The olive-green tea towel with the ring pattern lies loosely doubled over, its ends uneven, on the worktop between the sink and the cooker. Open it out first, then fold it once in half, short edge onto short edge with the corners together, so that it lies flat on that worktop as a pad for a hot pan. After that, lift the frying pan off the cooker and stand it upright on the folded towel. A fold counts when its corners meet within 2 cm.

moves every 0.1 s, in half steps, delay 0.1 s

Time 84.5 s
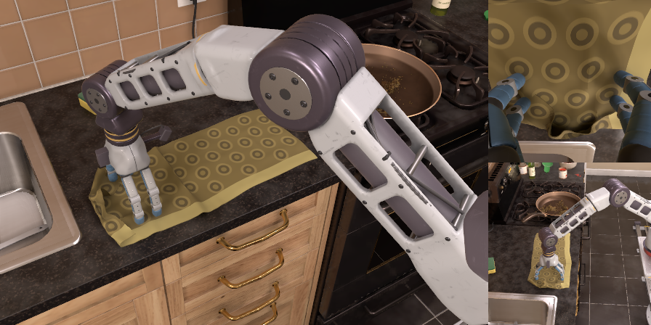C544 R447688420500600500554500416112t518436646i518564646m482564647r482436647e518585374

R447500467
R447498467
R449498468
R450490468
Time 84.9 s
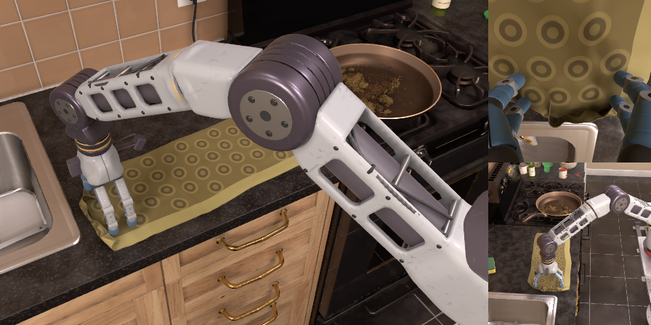C544 R434688413500600500554500416112t518436646i518564646m482564647r482436647e511591370

R459474475
R469450484
R481426493
R486414496
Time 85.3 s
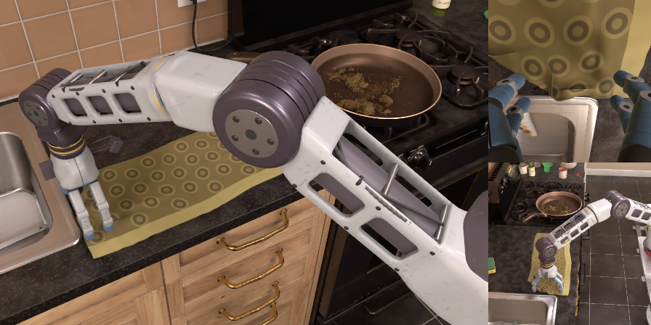C544 R427680408500600500554500416112t518436646i518564646m482564647r482436647e509592368

R492424500
R494444500
R498470499
hold
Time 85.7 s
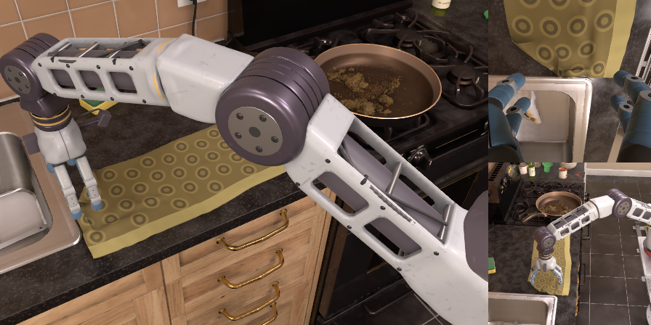C544 R425666408500600500554500416112t518436646i518564646m482564647r482436647e509591367

hold
hold
hold
R514510495499500498500
R532522490497500497500
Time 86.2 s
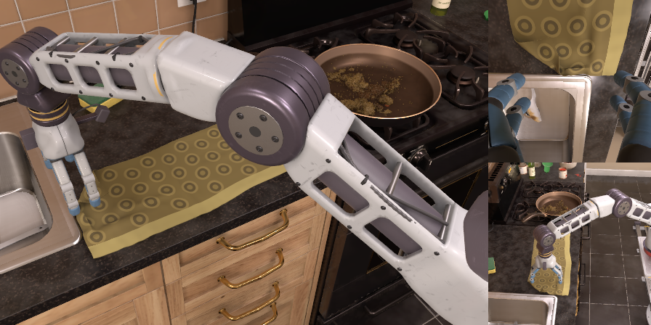C544 R425666408500600500554500416112t518436646i518564646m482564647r482436647e509591367

R550534484495500497500
R558538482493500496500
R563542480491500496500
R563542481491500496500
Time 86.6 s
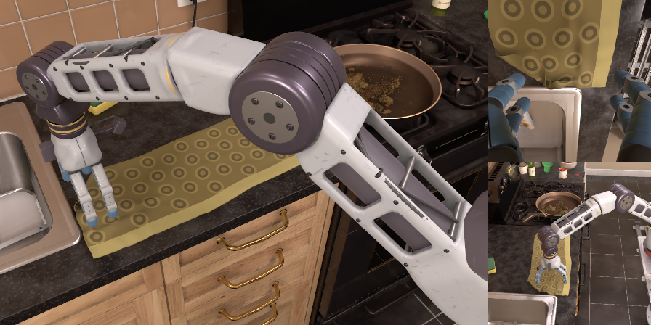C544 R436673404503600496554495416112t518436646i518564646m482564647r482436647e515583366

R552540485493500496500
R536538491495500497500
R515536498
R499534504
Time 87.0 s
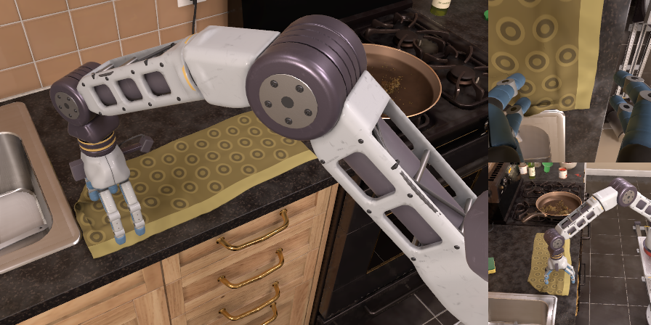C544 R445681402505599491553490416112t518436646i518564646m482564647r482436647e518581367

R485526510
R477516515
R470510519
R466502520
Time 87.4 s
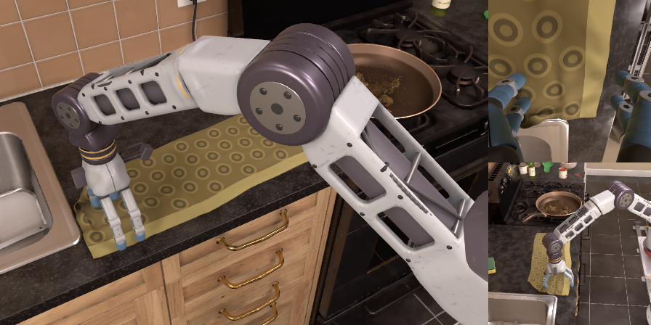C544 R443686403505599491553490416112t518436646i518564646m482564647r482436647e515585368

R465500522
R465500522
R465502522
R467502524
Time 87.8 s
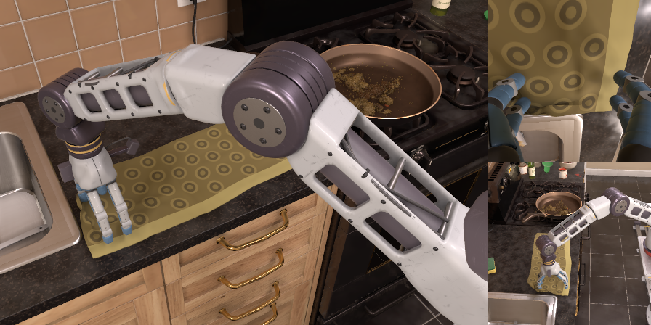C544 R435686408505599491553489416112t518436646i518564646m482564647r482436647e509595372

R470500527
R473500530
R475500531
R477498533
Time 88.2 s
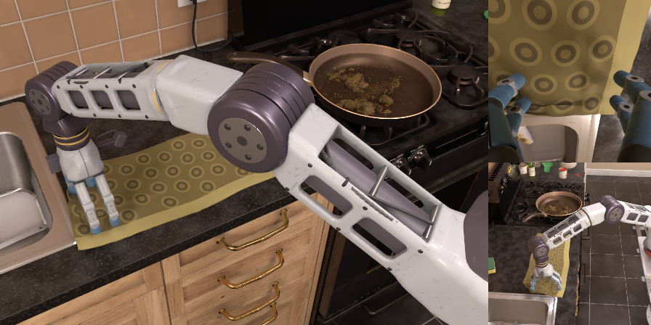C544 R429686414505599491553489416112t518436646i518564646m482564647r482436647e505604375

R478490529
R481478524
R488460507502500501500
R494448490505500503500
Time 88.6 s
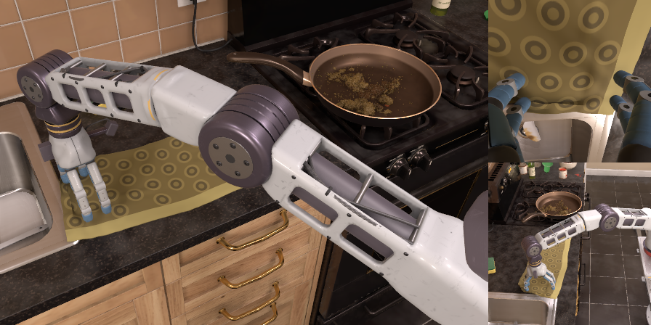C544 R425684419505599491553490416112t518436646i518564646m482564647r482436647e503613378

R500432469509500504500
R504432460511500505500
R506442460511500507500
R506458470509500504500
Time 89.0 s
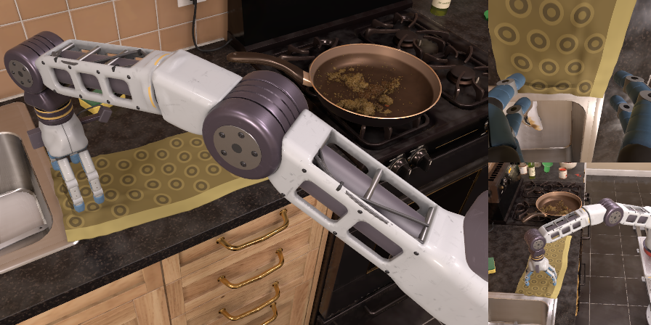C544 R424670413502600497554497416112t518436646i518564646m482564647r482436647e507597370

R502476484
hold
hold
hold
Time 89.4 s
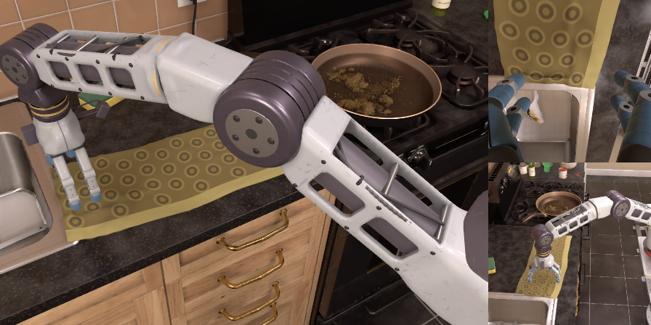C544 R425666411501600500553500415112t518436646i518564646m482564647r482436647e509593368

R503516511499502502500
R506534524499506502500
R510554540500510500500
R510562546500510500500
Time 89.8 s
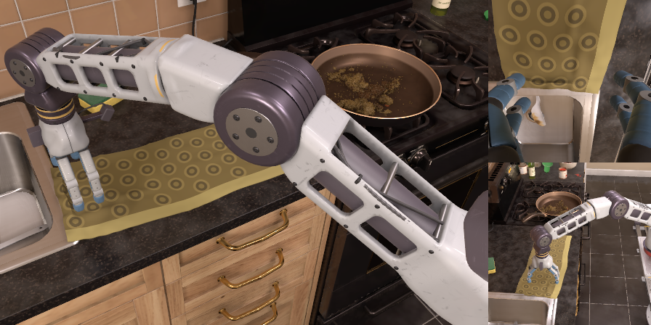C544 R426672415500600500550500414112t518436646i518564646m482564647r482436647e508595371

R511562544500510500500
R509554536500508500500
R505542522500506500500
R501534511
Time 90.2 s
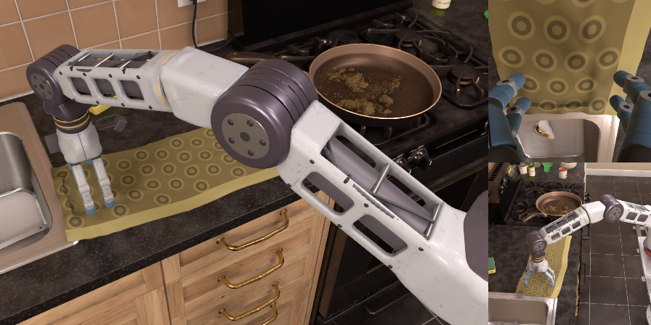C544 R428683422500600500545500411112t518436646i518564646m482564647r482436647e507601376

R501530504
R504532501
R515522500500496500500
R528510497500492500500
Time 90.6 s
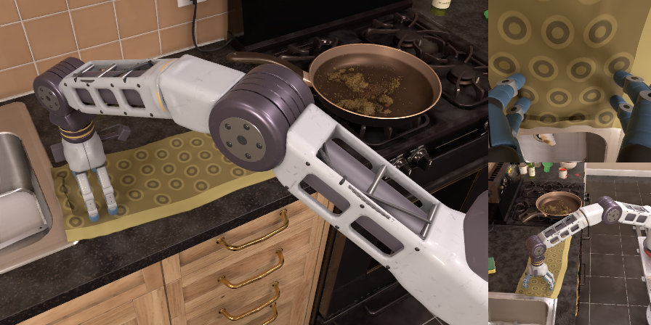C544 R429688423500600500546500411112t518436646i518564646m482565646r482435646e507602376

R538508496500490500500r500501500
R540506496500490500500
R536500495501490498500m500499500r500502500
R528490495502492499500
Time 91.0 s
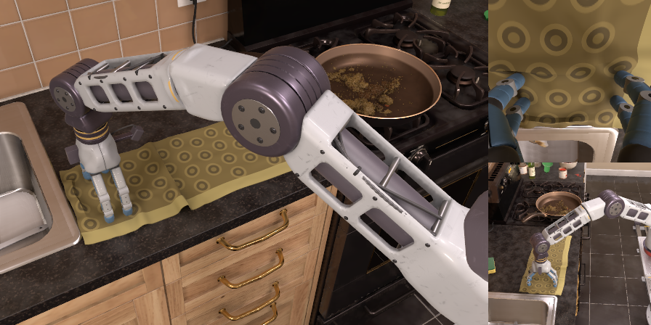C544 R436688422500600499551500414113t518435646i518564646m482565646r482435646e512594376

R514470495
R499450496500498500500
R493448496
R493456496
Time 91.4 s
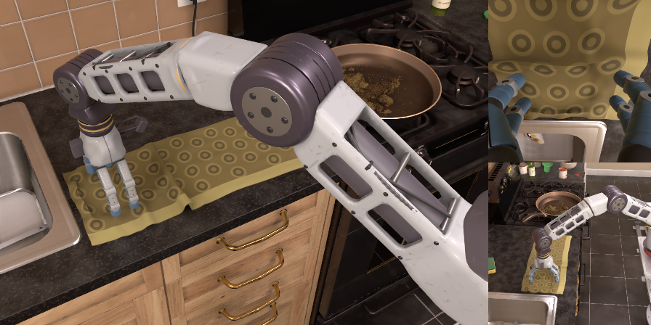C544 R437680421500600500553500416112t518436646i518564646m482564646r482436646e514590374

R497474497
hold
R500500500
hold
R500500500500502500500t500502500i500497500m500498500r500503500
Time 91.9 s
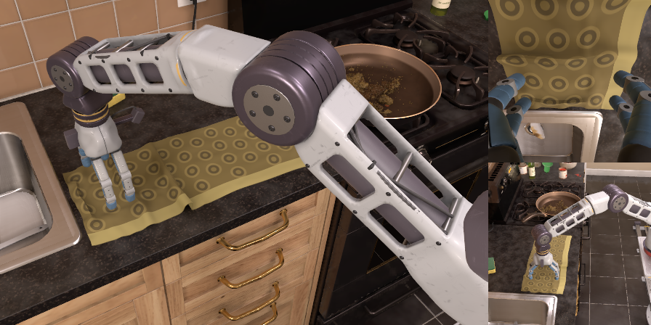C544 R437677421500600500553500416112t518436646i518564646m482564646r482437646e514589374

R496500499500512500500t500505500i500494500m500494500r500506500
R494500498500524500500t500508500i500491500m500491500r500509500
R492500498500534500500t500510500i500489500m500489500r500511500
R492498498500540500500t500509500i500489500m500489500r500511500
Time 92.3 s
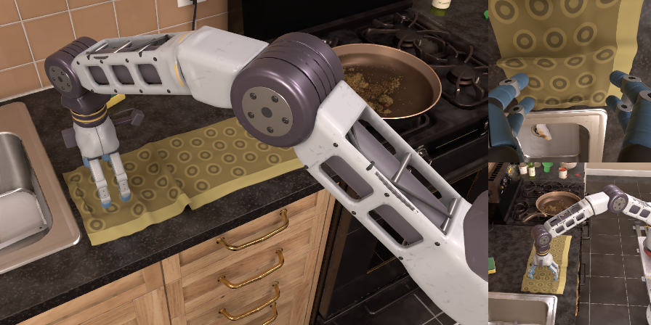C544 R436677421500600500540500409096t518444646i518555646m482555646r482445646e514590374

R490500497500542500500t500507500i500488500m500489500r500511500
R490500497500542500500t500505500i500488500m500489500r500511500
R490500497500542500500t500506500i500488500m500488500r500512500
R490498497500542500500t500507500i500488500m500488500r500512500
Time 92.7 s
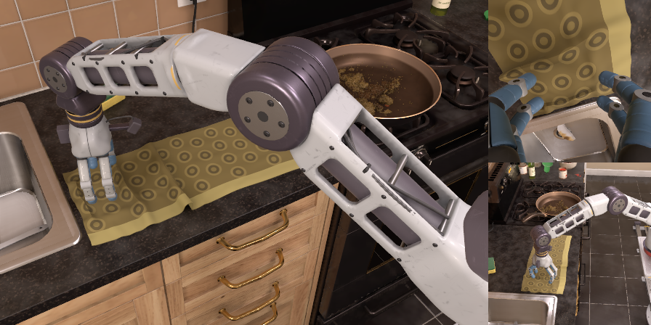C544 R434677420500600500511500401074t518452646i518542646m482542646r482458646e512592374

R490498497500542500500t500508500i500488500m500488500r500512500
R490498497500542500500t500508500i500488500m500488500r500512500
R490500497500542500500t500509500i500488500m500488500r500512500
R490500497500542500500t500510500i500494500m500490500r500506500
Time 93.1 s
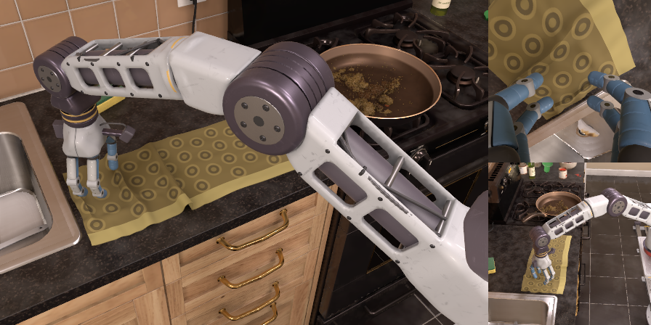C544 R432677420500600500481500402050t518462646i518528646m482528646r482472646e511593373

R490500497500542500500t500511500i500496500m500495500r500504500
R490500497500542500500t500511500i500497500m500497500r500503500
R493502496500540500500t500502499i500496499m500496499r500504499
R493502496502538501500t500512496i500479493m500480493r500521493
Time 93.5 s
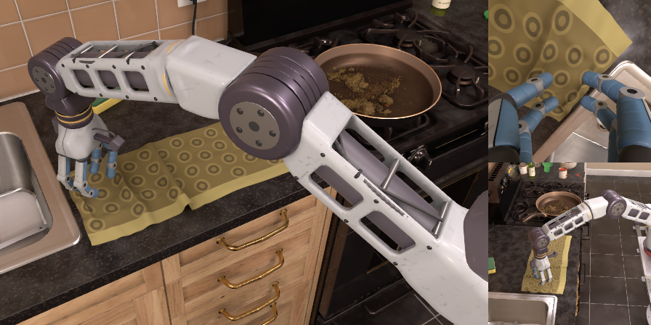C544 R430677419501600500456500410034t518474646i518523646m482523646r482477646e510595373

R492506498501538502500t500502500i500499500m500500501r500501500
R490510497499538502500t500502502i500503502m500504502
R491514496500538500500t500499501i500504502m500504502r500496502
R491516494500540500500t500501501i500505502m500505501r500495502
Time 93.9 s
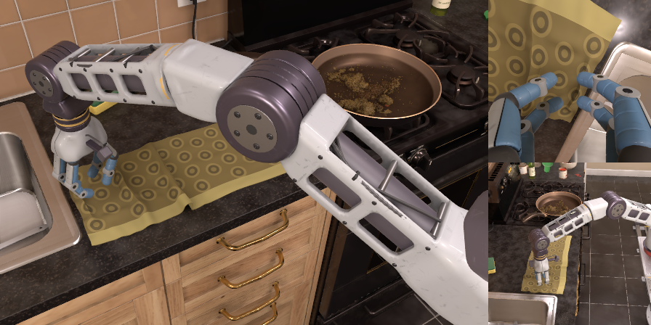C544 R428678418500600500431500428026t518477647i518519646m482519646r482481646e509597373

R493518496500540500500
R495518497500538500500i500503501r500497501
R495512497500524500500
hold
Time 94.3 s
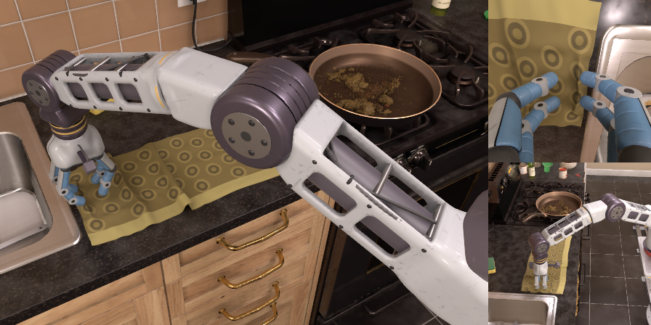C544 R427682417500600500415500447027t518478647i518522647m482522647r482478647e508598373

hold
R502500501500500500500
R500502500
R500512500
R500522500
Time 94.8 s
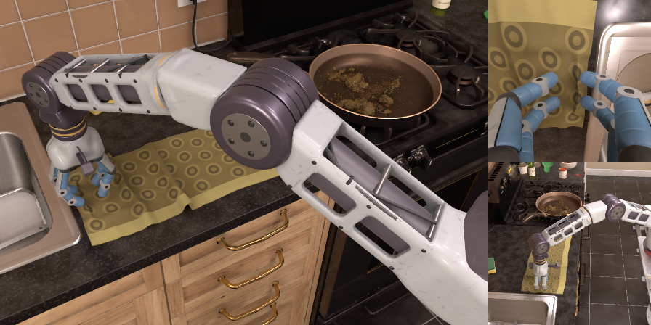C544 R427682417500600500415500447027t518478647i518522647m482522647r482478647e508598373

R500528500
R500526500
R500522500
R499518502
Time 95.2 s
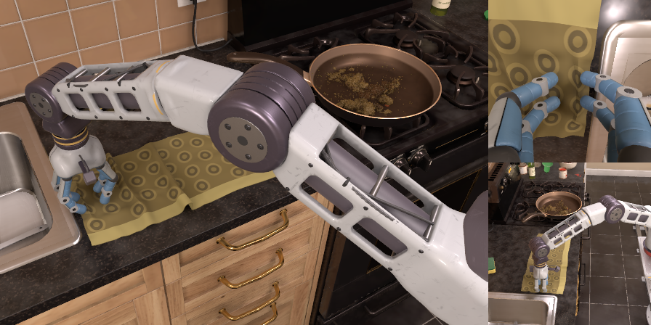C544 R427688417500600500415500447027t518478647i518521647m482522647r482478647e507600373

R499512502
Ri500501500
hold
Ri500502500
Rt500502500i500500501m500499500r500501500
Rt500505500i500496501m500496500r500505500
hold
Rt500505500i500496500m500496500r500505500
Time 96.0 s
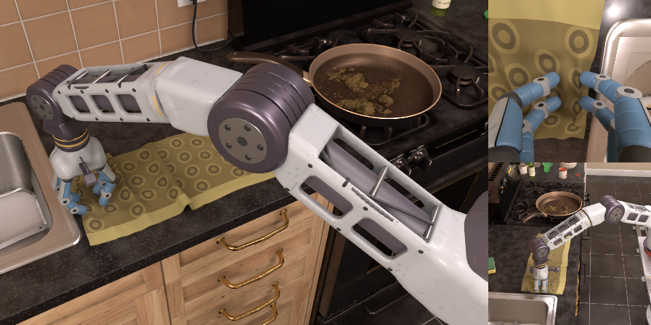C544 R427688417500600500415500447021t518482647i518519646m482519646r482482646e507601374

Rt500505500i500496500m500496500r500505500
Rt500505500i500496500m500496500r500504500
Rt500504500r500504500
Rt500504500i500497500m500496500r500504500
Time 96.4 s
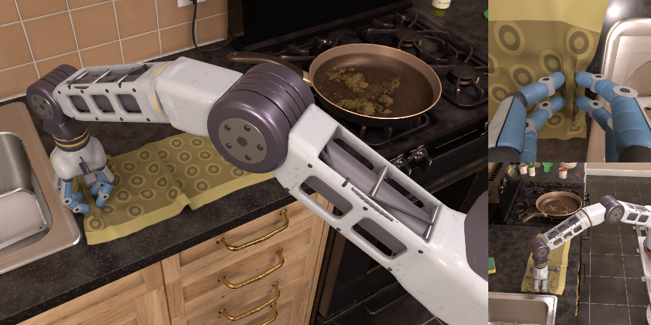C544 R427688418500600500415500447010t518488646i518514646m482515646r482487646e507601374

Rt500504501i500497501m500497501r500504501
Rt500504501i500497501m500497501r500504501
Rt500504500i500497500m500496500r500504500
Rt500506500i500495500m500495500r500506500
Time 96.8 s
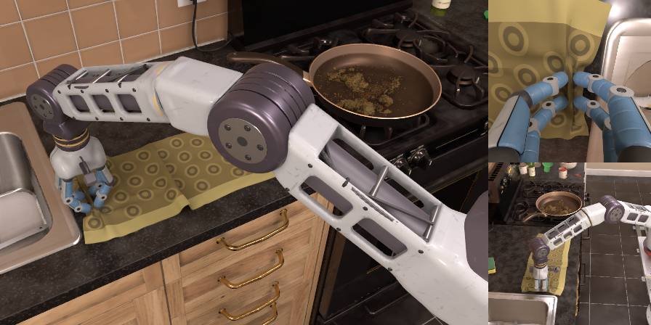C544 R427688418500600500415500447004t518492647i518512647m482512647r482490647e507601374

Rt500506500i500495500m500495500r500506500
Rt500506500m500499500r500503500
Rt500503499i500497499m500496499r500504499
Rt500515492i500479490m500478490r500522489
Rt500526483i500463477m500462477r500537475
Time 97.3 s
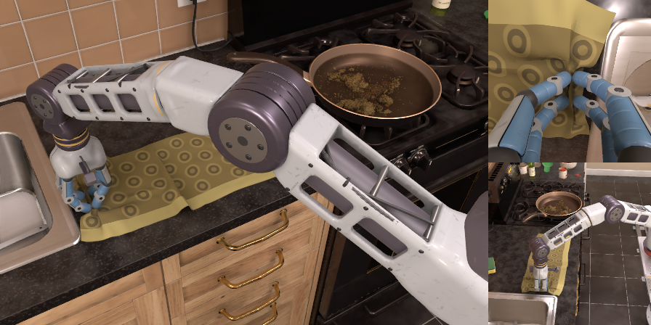C544 R427688418500600500415500447001t518495648i518512647m482512648r482492648e507601374

Rt500533476i500454465m500454465r500545463
Ri500455466r500543466
Ri500455467m500457467
R501510498m500457468r500543466
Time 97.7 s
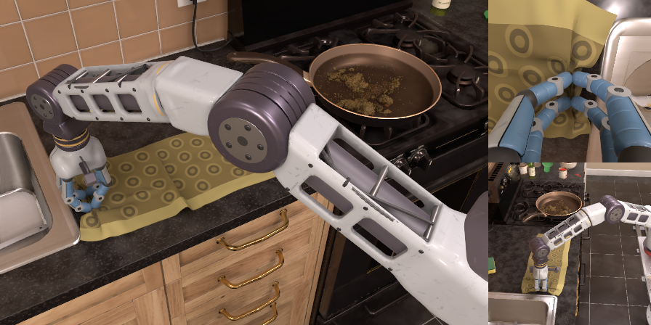C544 R427688418500600500415500447000t518497647i518511646m482509646r482495646e507601374

R504496501
R508480502
R516464508
R525454515
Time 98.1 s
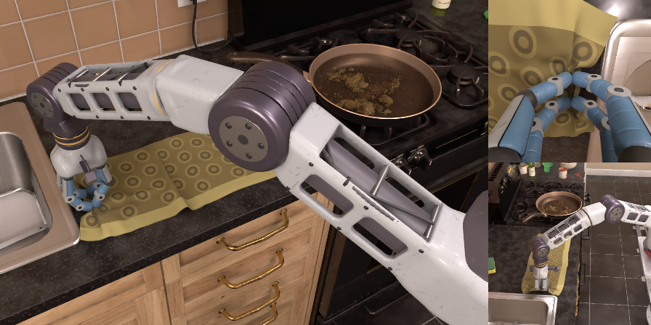C544 R427686418500600500415500447000t518497647i518510646m482509646r482495646e507599373

R530458520
R528464518
R518482511
hold
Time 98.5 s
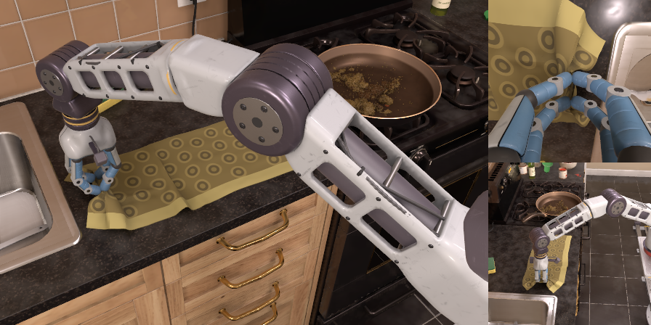C544 R433678421500600500415500447000t518497647i518510646m482509646r482495646e512593374

R500500500
hold
hold
hold
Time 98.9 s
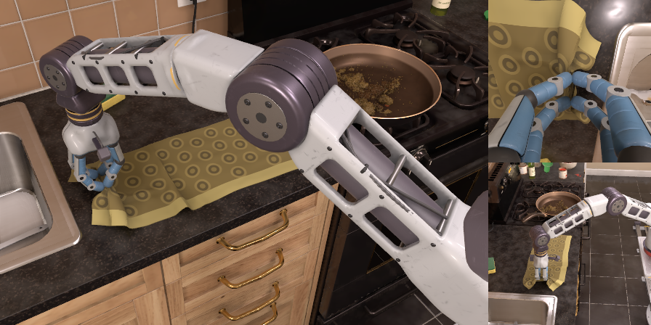C544 R434677422500600500415500447000t518497647i518510646m482509646r482495646e512592374

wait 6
R516496508
R537492518
R560486530
R573484538
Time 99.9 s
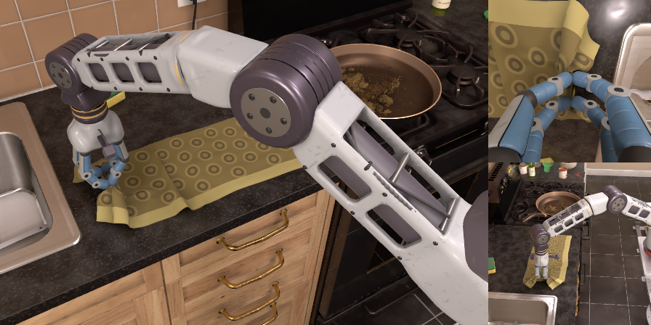C544 R439676424500600500415500447000t518497647i518510646m482509646r482495646e517588375

R585486545
R587492546
R589498546
R587502546
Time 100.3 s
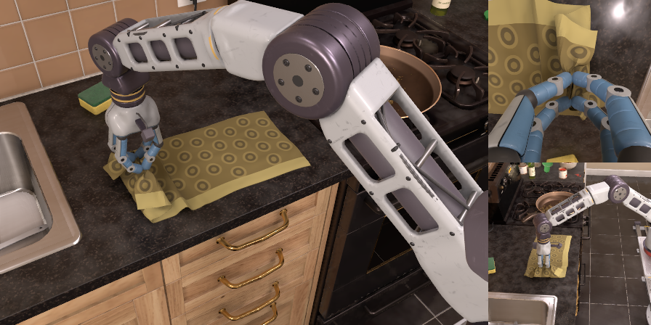C544 R456674433500600500415500447000t518497647i518510646m482509646r482495646e527579378

R589504546
R587504546
R589504546
R587506546
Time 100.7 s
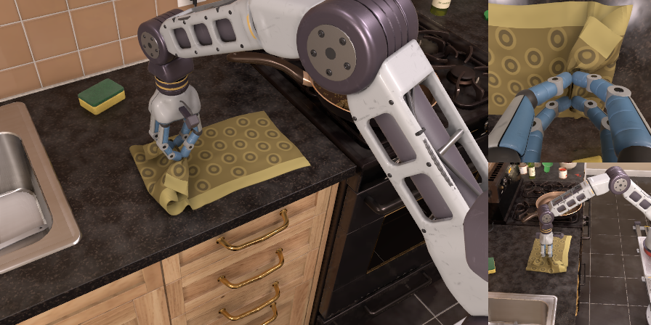C544 R474675443500600500415500447000t518497647i518510646m482509646r482495646e537574382

R589506548
R587504548500498500500
R587504546
R582504542
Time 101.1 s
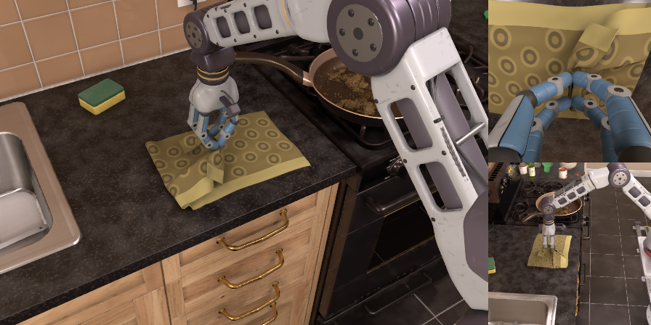C544 R489676451500600500415500447000t518497647i518510646m482509646r482495646e543572385

R565504534501500498500
R545502524
R524502512
hold
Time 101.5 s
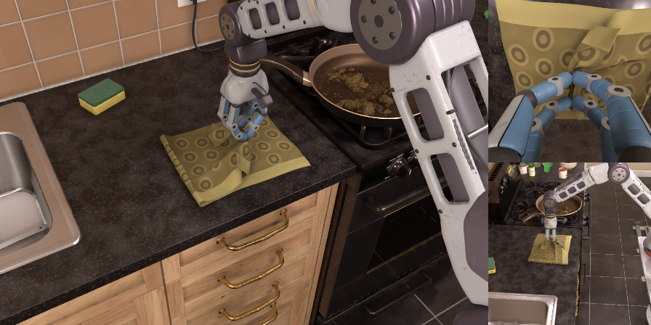C544 R503676459500600500416500446000t518497647i518510646m482509646r482495646e550571388

hold
hold
hold
hold
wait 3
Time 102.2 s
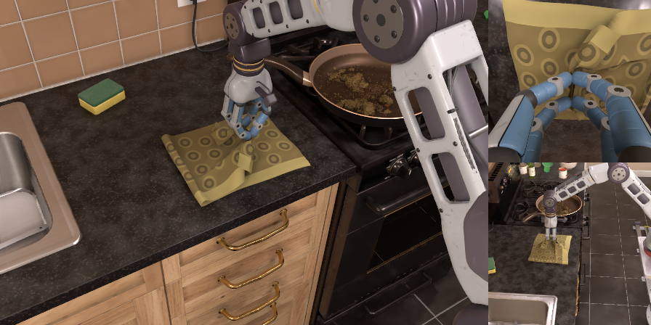C544 R504676459500600500416500446000t518497647i518511646m482509646r482495646e550571389

R509508504500502500500
R521516508500504500500
R532526513500506500500
R536530514500506500500
R532530513
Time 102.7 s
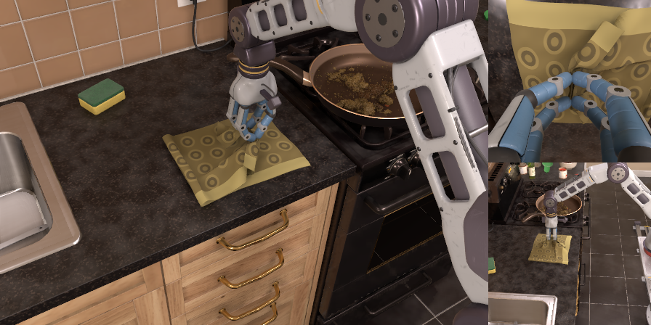C544 R509680461500600500414500449000t518497647i518511646m482509646r482495646e552572391

R524526511500502500500
R518524509
R514522508
R509512504
